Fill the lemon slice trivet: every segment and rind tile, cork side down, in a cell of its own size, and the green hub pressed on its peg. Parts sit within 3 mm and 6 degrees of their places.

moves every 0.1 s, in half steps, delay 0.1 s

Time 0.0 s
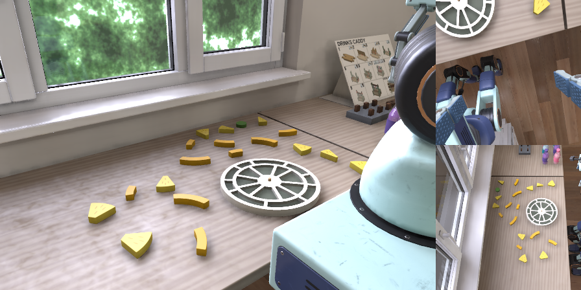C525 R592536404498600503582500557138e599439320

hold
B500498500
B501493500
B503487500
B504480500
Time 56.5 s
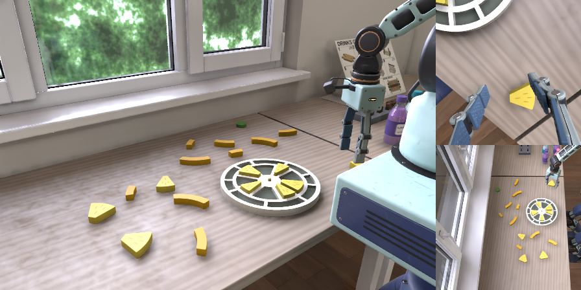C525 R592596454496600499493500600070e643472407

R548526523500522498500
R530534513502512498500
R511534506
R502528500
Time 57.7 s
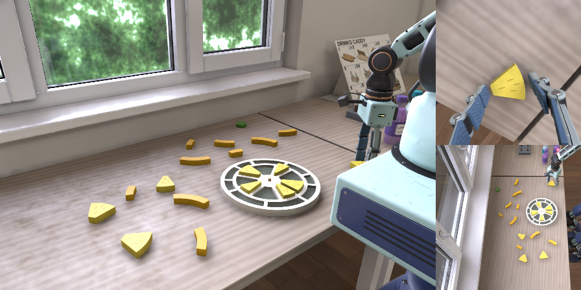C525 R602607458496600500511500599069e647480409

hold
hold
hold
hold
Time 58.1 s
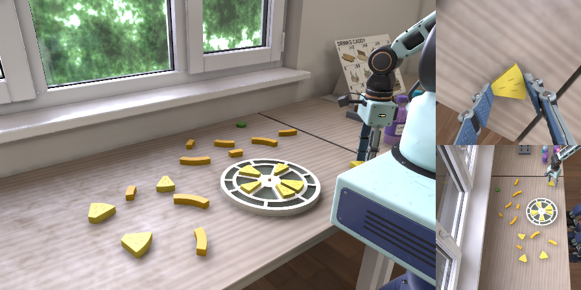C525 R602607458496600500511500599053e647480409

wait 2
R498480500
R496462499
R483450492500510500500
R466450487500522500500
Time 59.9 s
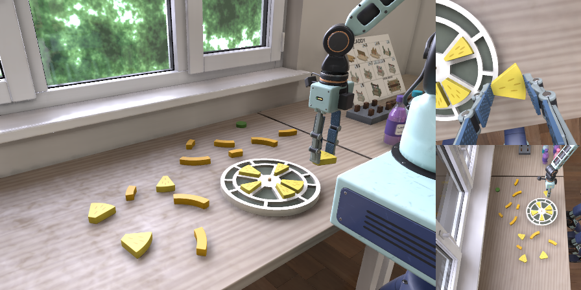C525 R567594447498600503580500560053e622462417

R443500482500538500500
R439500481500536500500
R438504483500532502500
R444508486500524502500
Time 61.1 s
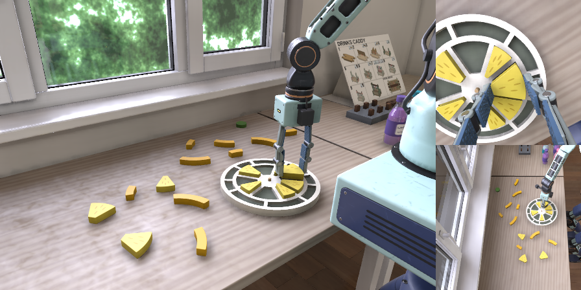C525 R547601440499600504597500525053e601464427

hold
hold
R500500500
hold
hold
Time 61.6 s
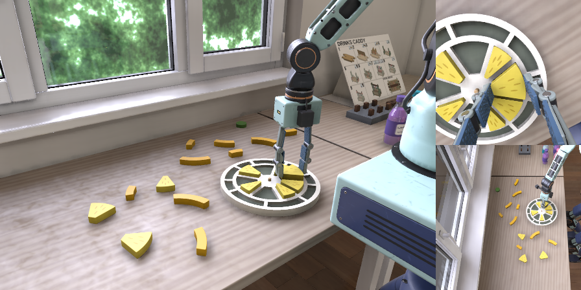C525 R547602441499600504597500525053e603465428

R500502498
hold
R498502498498502500500
R500504500
R500506500500500500500
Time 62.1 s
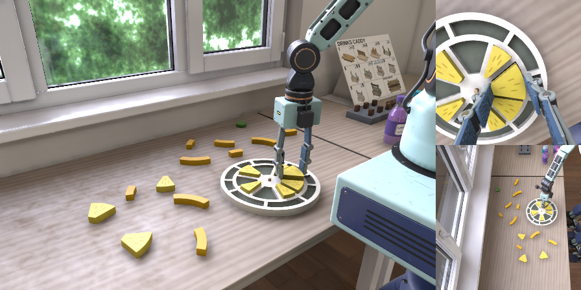C525 R547602440499600503597500525053e602466429

R500506500
R500506500
R500508500
hold
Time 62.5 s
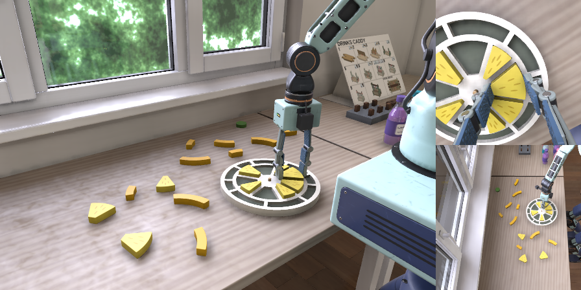C525 R547604440499600503597500525053e602467429

hold
hold
R502500500500500500515
R500500500500500500509
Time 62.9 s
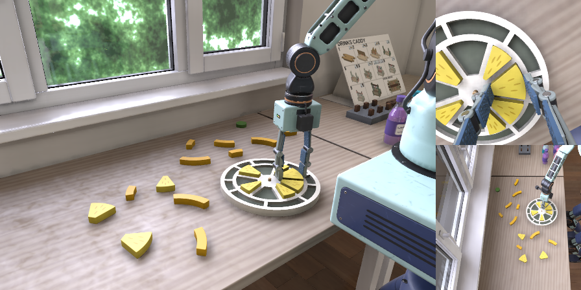C525 R547604440499600503597500525053e602467430

R500500500
hold
hold
hold
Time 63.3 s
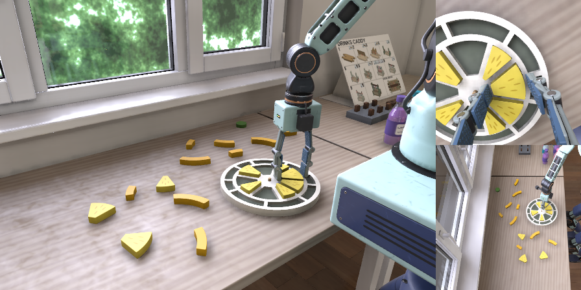C525 R547604440499600503597500525062e602467430

R500484500
R500464500
R500446500
R500440502
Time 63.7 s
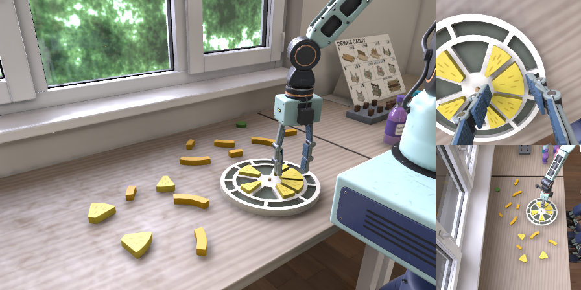C525 R547599440499600503597500525062e603465428

R500460500
hold
hold
hold
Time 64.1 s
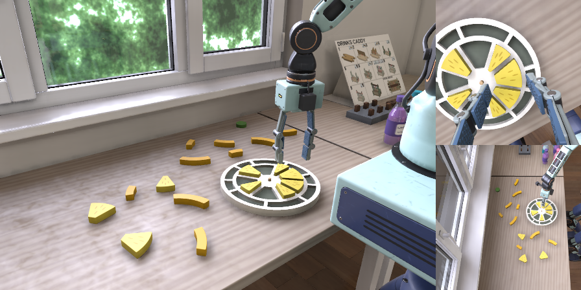C525 R547592440499600503597500525062e606460422

B500500501
B500500507
B500500519
B500500533
B500500545
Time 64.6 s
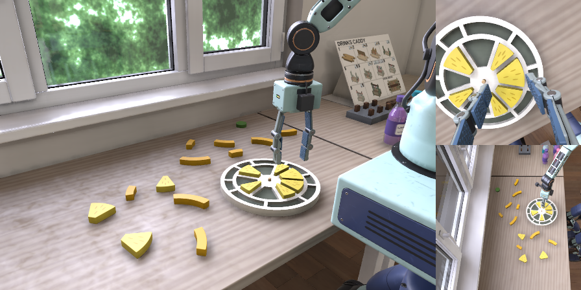C525 R545592439499600503596500527062e604460423

B500500555
B500500564
B500500569
B500500574
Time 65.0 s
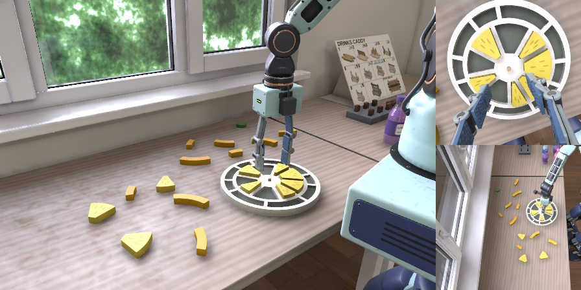C525 R532592431498600503591500542062e592460425

B500500575
B500500572
B500500567
B500500561
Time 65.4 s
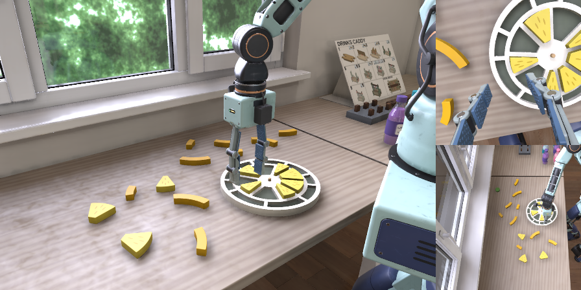C525 R515592417498600503579500562062e576460424

B500500553
B500500542
B500500528
B500500515
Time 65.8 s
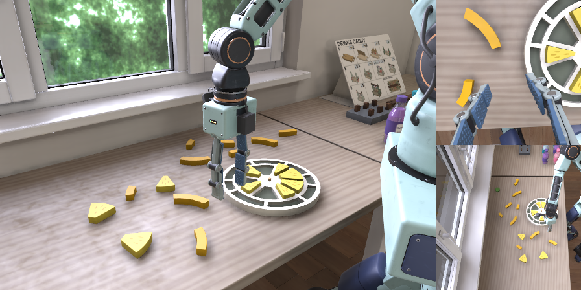C525 R506592404497600502568500574062e564460421

hold
hold
hold
hold
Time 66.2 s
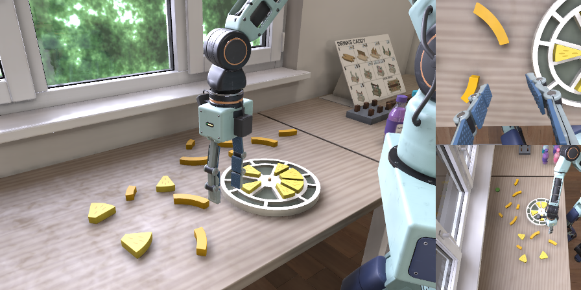C525 R504592402497600502566500575062e562460420

R480500499500498500500
R459502500500494500500
R442506503500492500500
R431506505500490500500
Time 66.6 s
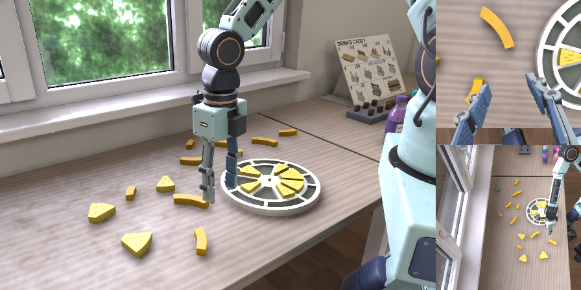C525 R500592402497600502564500577062e560462421

R418506506500486500500
R409506506501482501503
R406506506501480501500
R408504507501478501506
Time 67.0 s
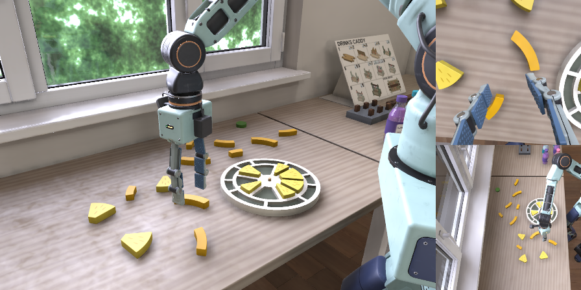C525 R483594403497600502556500583064e549471424

R409506509501478501500
R406506509501478501500
R402506510501480501500
R402504510500480503500
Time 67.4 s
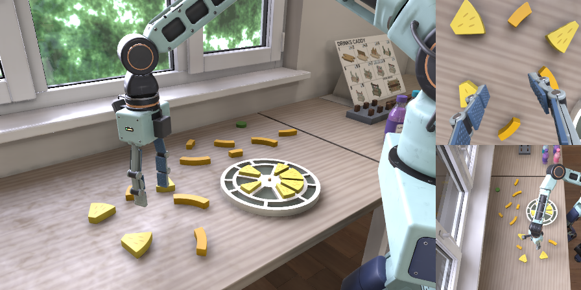C525 R462595405497600501541500591070e535482424

R405504510500482503500
R412506509501484501500
R426516503501488501500
R443526501503490503500
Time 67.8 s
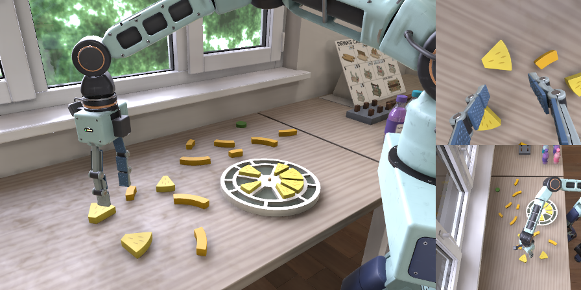C525 R442596407498600500528501596070e522495419

R466532502
R483534499
R493532501
R497526500
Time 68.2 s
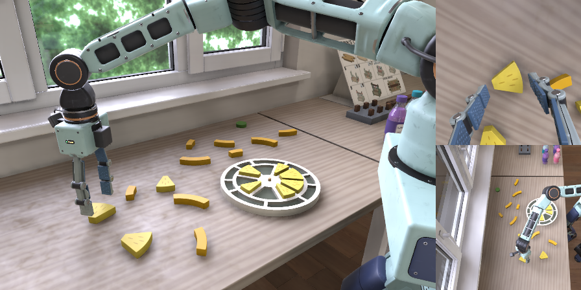C525 R433603407497600501524500597070e515503414

R500518500
R501512499
R500506500
hold
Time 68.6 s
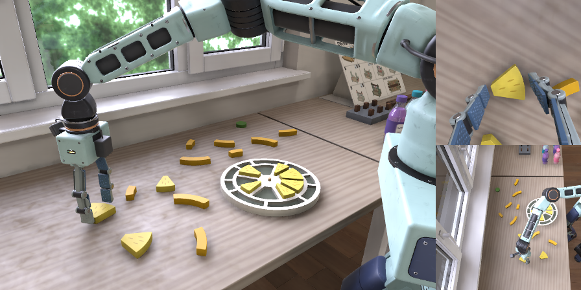C525 R433607407497600501524500597070e514505414

hold
R500500500
R500500500500500500477
hold
hold
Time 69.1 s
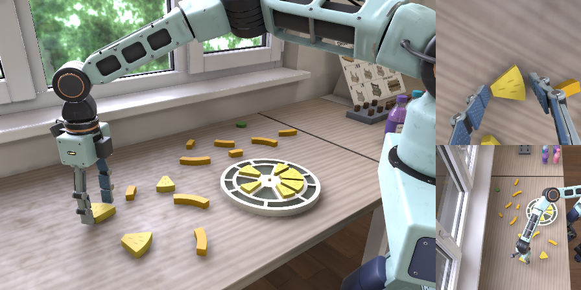C525 R433607407496600501524500597066e514505414

hold
hold
hold
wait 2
R501482499
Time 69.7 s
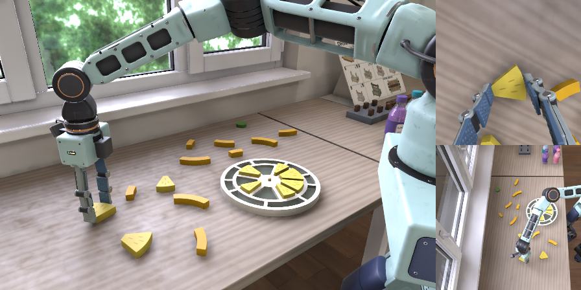C525 R433607407496600501524500597053e514505414

R504462499
R514450506500498500500
R528450515499496499500
R552462526499496499500
